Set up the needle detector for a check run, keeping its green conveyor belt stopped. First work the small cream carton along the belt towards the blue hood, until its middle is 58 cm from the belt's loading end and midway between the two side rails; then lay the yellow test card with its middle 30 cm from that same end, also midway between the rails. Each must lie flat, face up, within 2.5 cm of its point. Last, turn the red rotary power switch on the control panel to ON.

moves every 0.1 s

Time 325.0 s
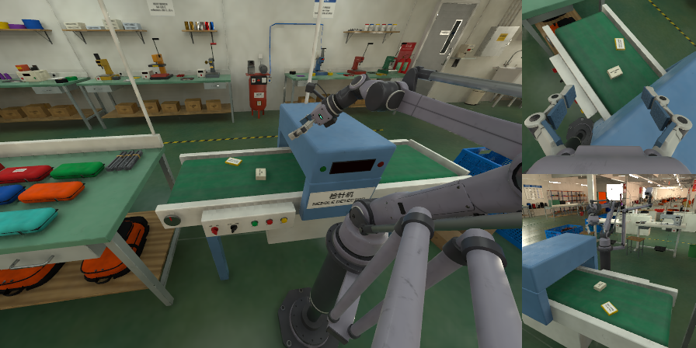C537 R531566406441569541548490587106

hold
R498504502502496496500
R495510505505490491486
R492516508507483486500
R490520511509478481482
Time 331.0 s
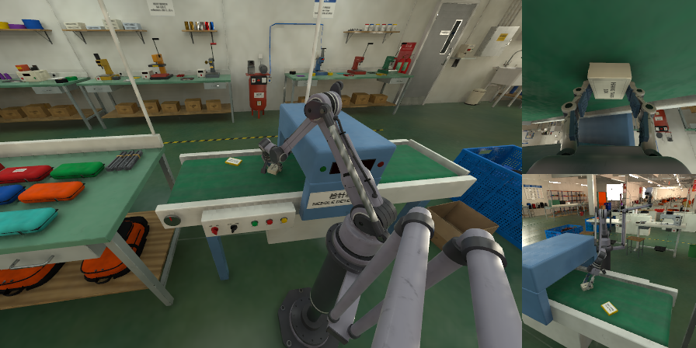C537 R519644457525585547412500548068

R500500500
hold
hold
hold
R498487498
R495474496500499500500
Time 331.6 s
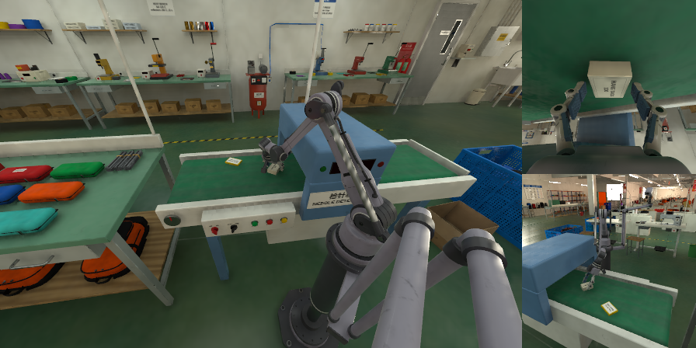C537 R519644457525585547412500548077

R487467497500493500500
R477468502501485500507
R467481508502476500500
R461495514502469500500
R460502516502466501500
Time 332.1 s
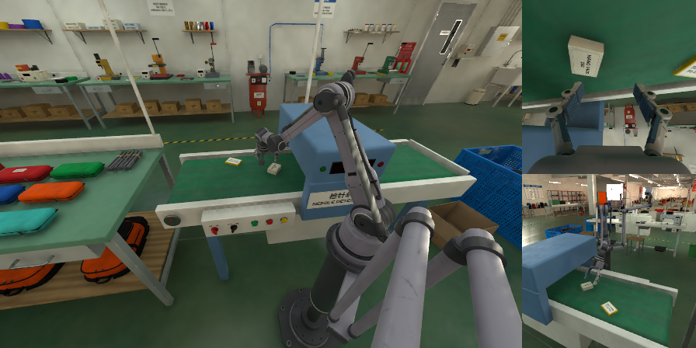C537 R504630459508584554401499516084

R461503516501465501500
R462503516501465501500
R461502515502466501500
R462502514502466501500
R462503515502466501500
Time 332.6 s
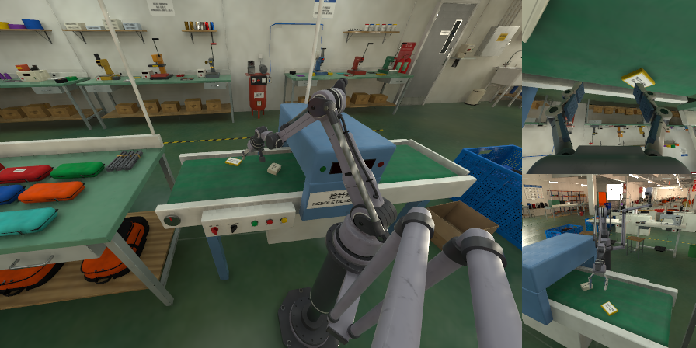C537 R483631467473583550412499453084

R461503515502466501500
R462502514501466501500
R465502513501469501500
R469502511501474502500
R477502508501481501500
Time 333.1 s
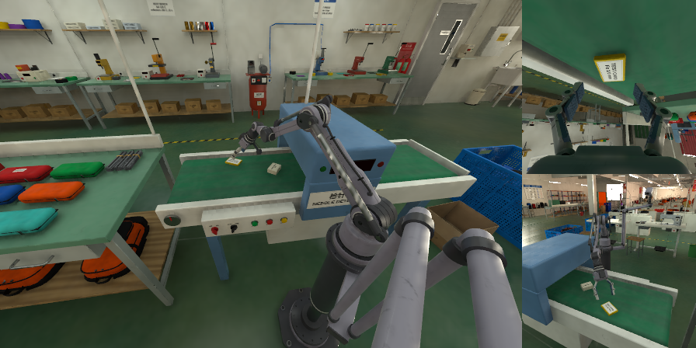C537 R464633475449581528452500412084

R485502506501487501500
R492501503500494501500
hold
R500500500500500500500
hold
R500502500
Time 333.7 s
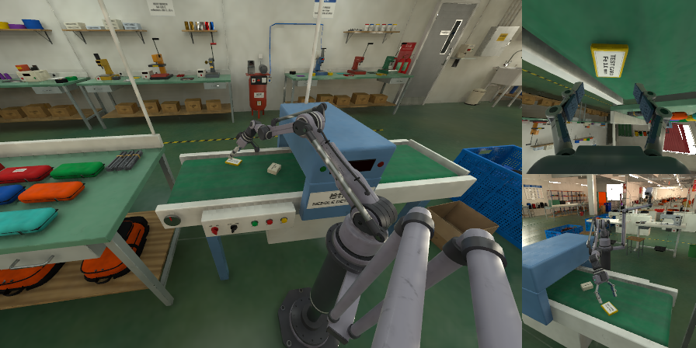C537 R459633476445581522463500407084

R498509501
R496517502500501500500
R495522503
R496522502
R496518501
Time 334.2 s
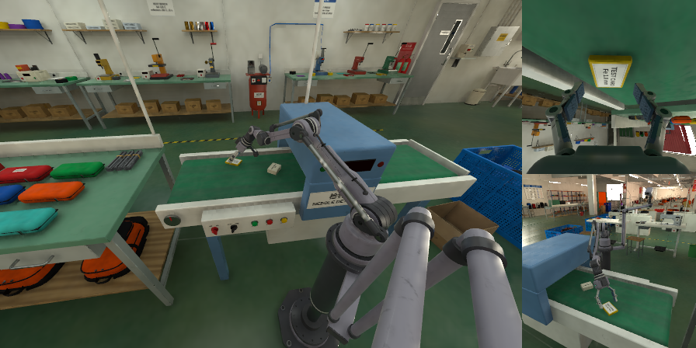C537 R458642477445581522462500408084

R497513501
hold
R500502500
R500500500500500500466
hold
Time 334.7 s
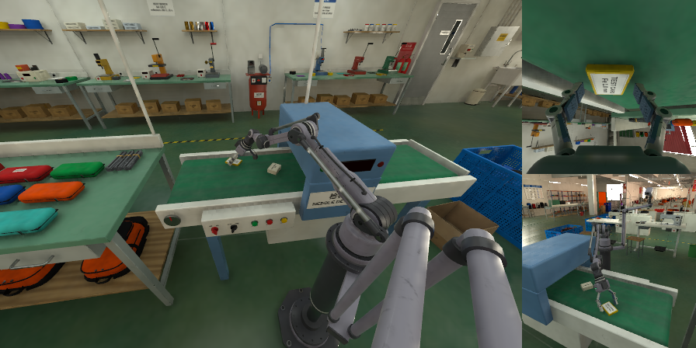C537 R457645477445581523462500408084

hold
hold
hold
hold
R500499500
R499492498
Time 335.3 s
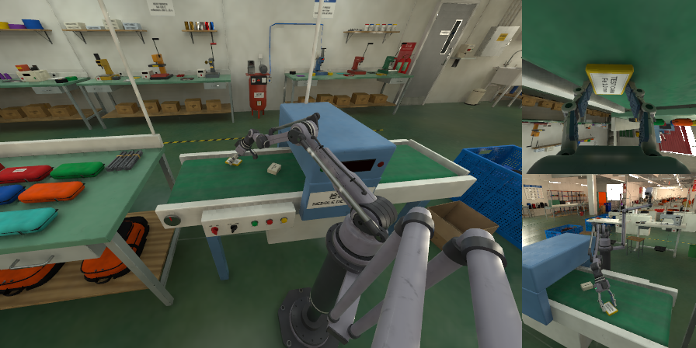C537 R457645477445581523462500408059

R498484495
R498483495
R499487497
R500493498
hold
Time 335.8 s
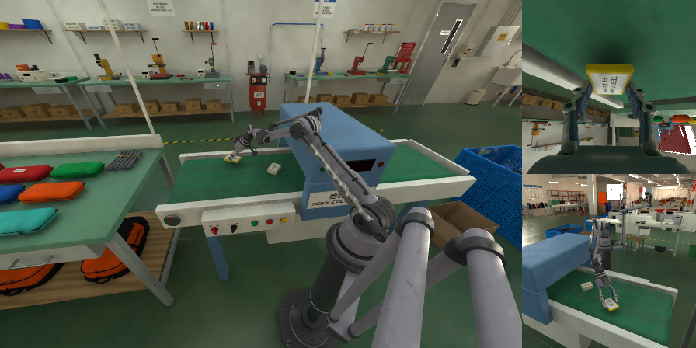C537 R456638476446581523462500408059

hold
hold
R497499486
R493499471
R490500457
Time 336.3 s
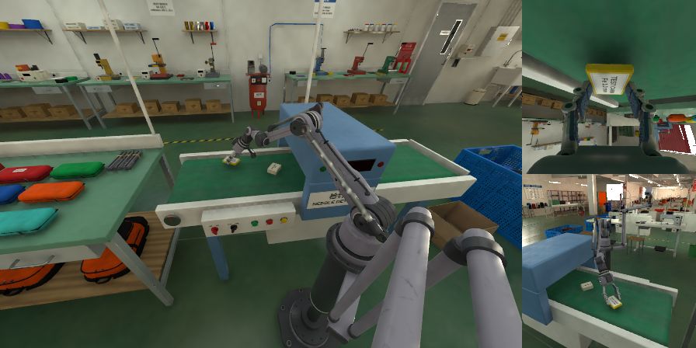C537 R454638467445581523462500408059

R489500451
R490505454
R492511462
R495515478
R498516491
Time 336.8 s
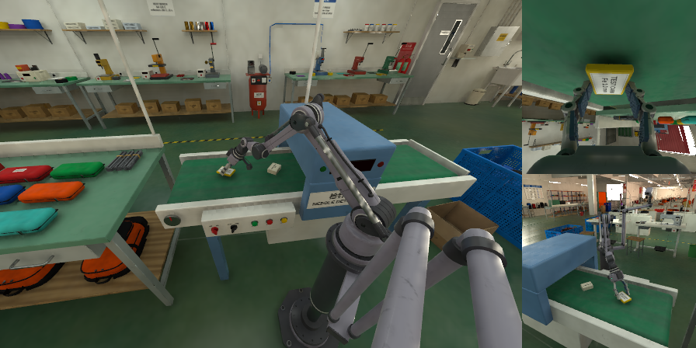C537 R450643448445581523462500408059

R500511499
R500506500500500500523
hold
hold
hold
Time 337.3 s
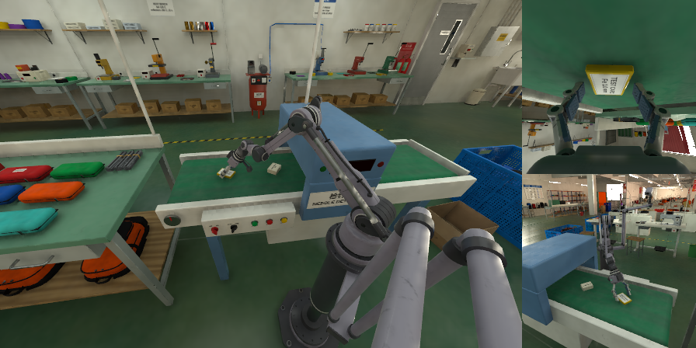C537 R450645448445581523462500408082

hold
hold
R503487498
R505474494501501500500
R506471480503503499500
R504474466506505499490
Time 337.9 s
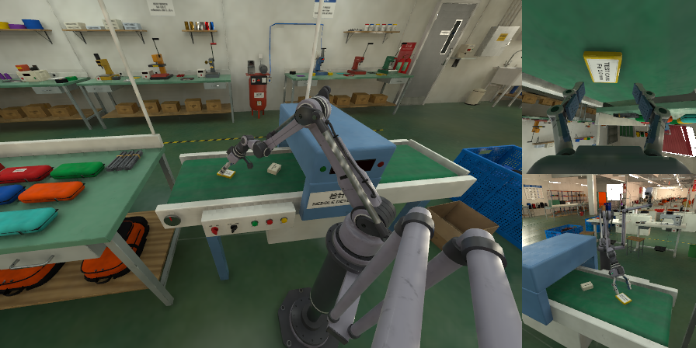C537 R452635442447580527459503409082

R501486455509507499500
R499497450510508499479
R497502448510509499500
R497504448510509499491
R497505448510509498500
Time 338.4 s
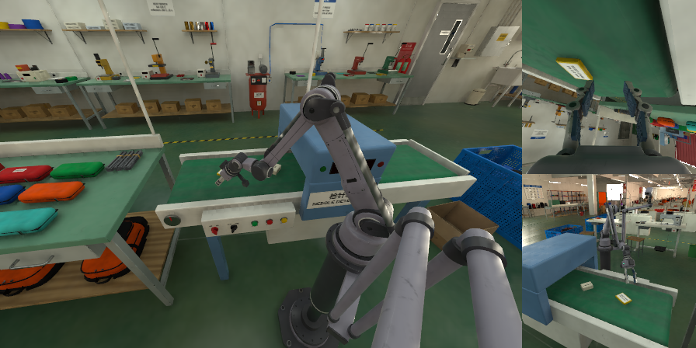C537 R452634415454574549446521419051

R498504448510509498489
R498503448511509498500
R498503448511509498489
R497503448510509499500
R497503449510509499500
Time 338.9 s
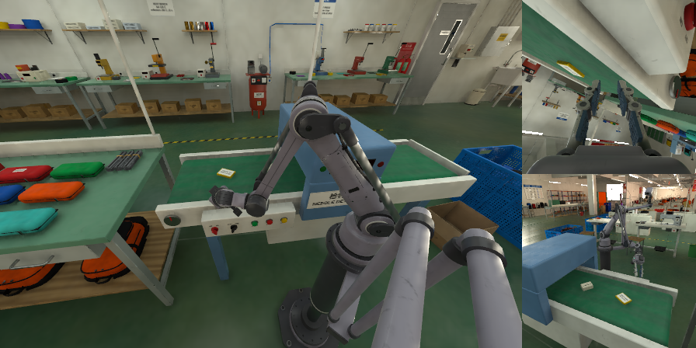C537 R451635386466563570434537434030

R498504448511510498500
R498506449511510498500
R497511450510509499500
R497518453510510498500
R496529460511510498500
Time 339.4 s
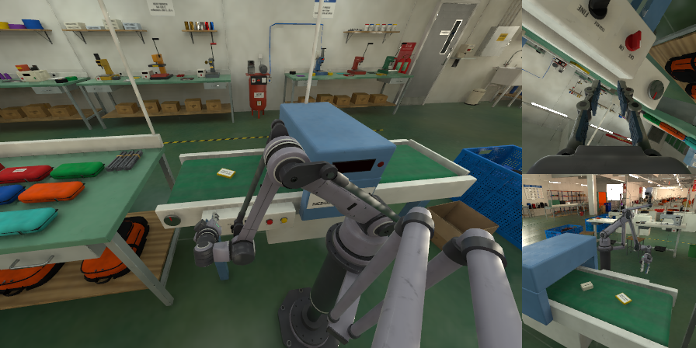C537 R449641359481547586425550456030

R496538469510509498500
R497541481508507498500
R498538491506506499500
R498530497504504499500
R499520499502503499500
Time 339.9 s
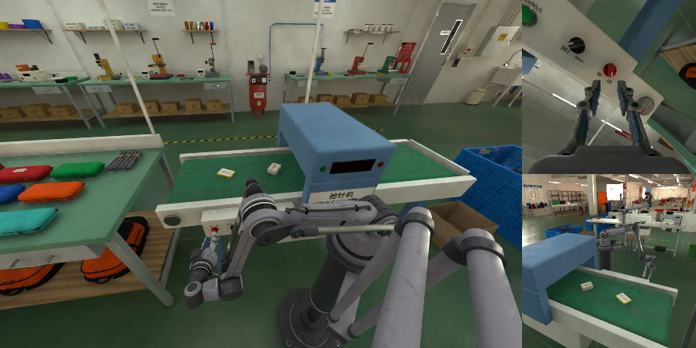C537 R448660352491535593422556472030

R499510500
hold
hold
R500500500
R500501501
R500504508501501500500
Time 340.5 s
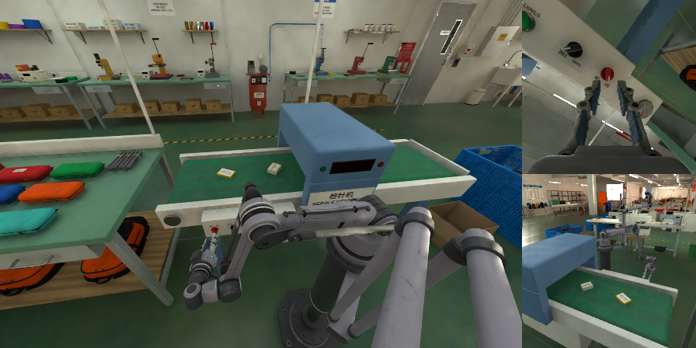C537 R448662353493535593422557472030

R501508516502502500500
R501509520502502500500
R500508519
R499506516
R499505511
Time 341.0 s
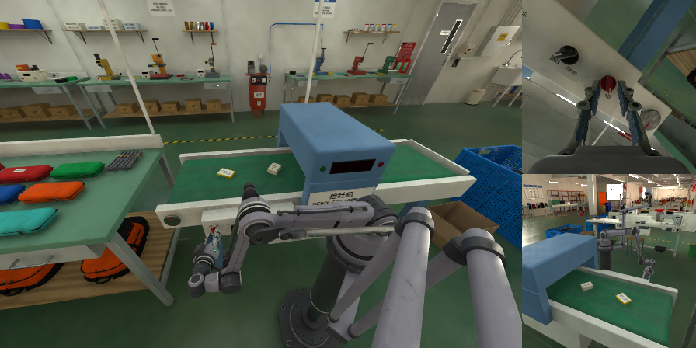C537 R448666362495533594422557476030

R499503506
hold
R500500500
R500500500500500500477
hold
hold
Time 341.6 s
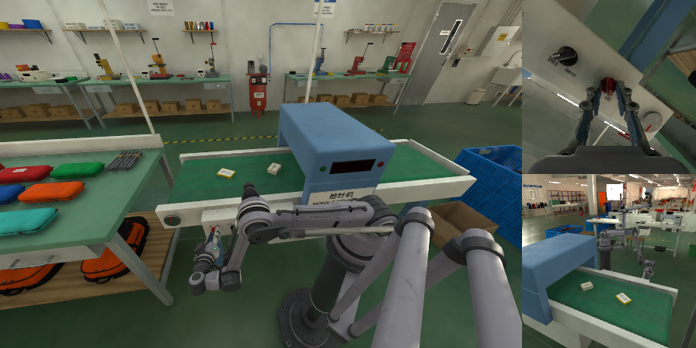C537 R449666363496532595421557477018

R497502499
hold
hold
R500500499498498499514
R500500498
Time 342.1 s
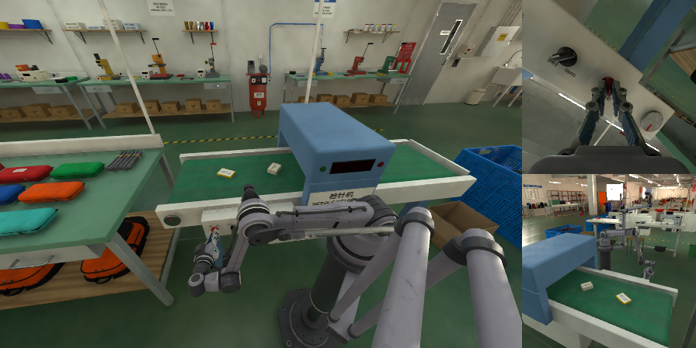C537 R448667363495532595421556477016

R500500498499499499500
hold
hold
R500500500500500500483
hold
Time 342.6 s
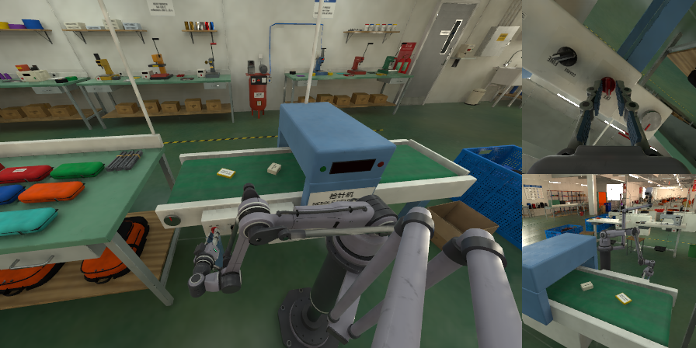C537 R448666362495533594421557476020

hold
R500500500
hold
R500500500499499499497
R500500500499499499497
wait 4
R500500500499503508500
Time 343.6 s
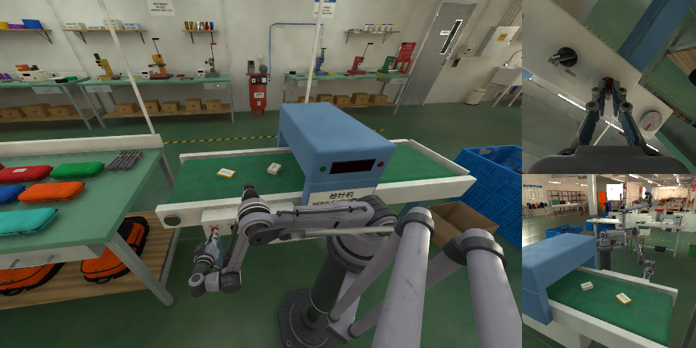C537 R448666362495533594420555477010

R500500500499506518500
R500500500498510529497
R500500500497512537497
R500500500497514541500
R500500500497515542500
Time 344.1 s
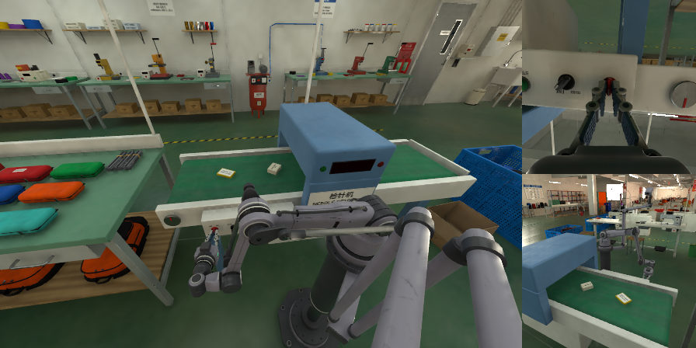C537 R448666362494533594400496495010

R500500500497515541500
R500500500498514538504
R500500500499512530500
R499500500499509522500
R500500500499506512500
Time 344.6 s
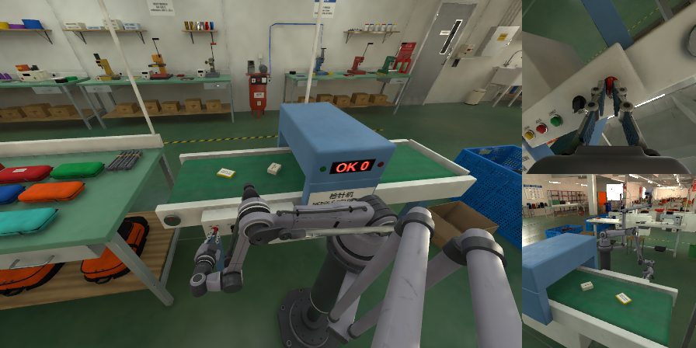C537 R448667362493533594418444513011

hold
R500500500500502502490
hold
hold
hold
R500500500500502502529
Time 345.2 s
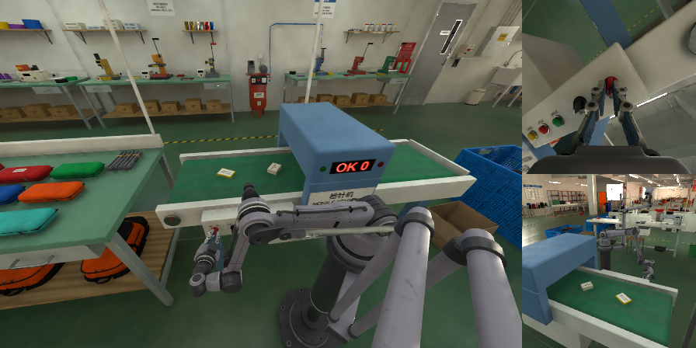C537 R448667362494533594418444514011

hold
hold
hold
R500500500500500500500
hold
R500497494
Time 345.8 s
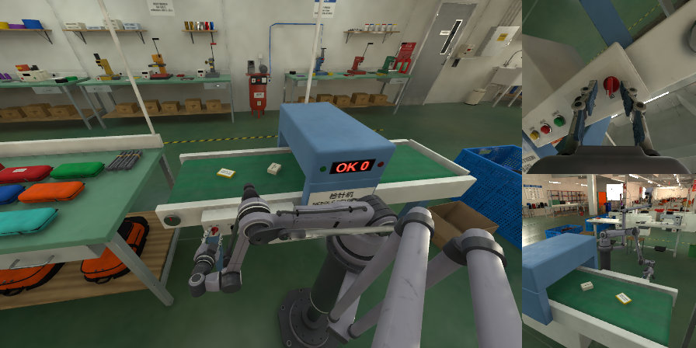C537 R448667362495533594419443515040

R500494485
R501486477
R502477473
R502471476
R501471483
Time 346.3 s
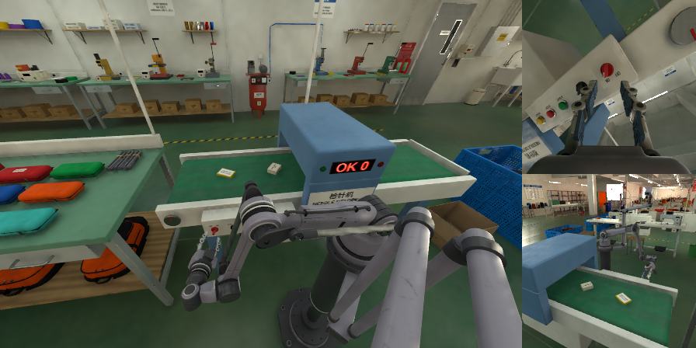C537 R449657351495533594419443515040

R500475490
R500482494
R500490496
R500496498
R500499500
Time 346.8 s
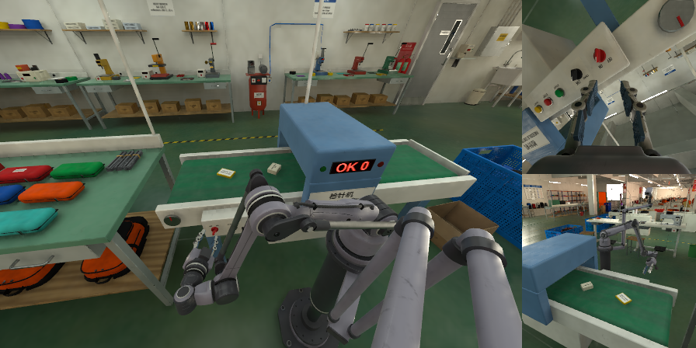C537 R449649347495533594419443515040

hold
hold
hold
hold
hold
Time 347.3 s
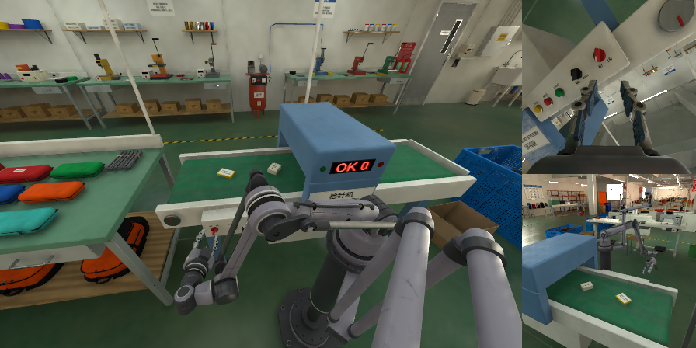C537 R449649348495533594419443515040

hold
hold
hold
hold
hold
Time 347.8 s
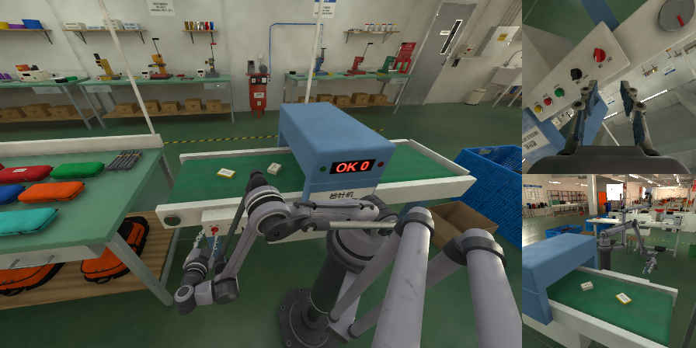C537 R449649348495533594419443515040

done
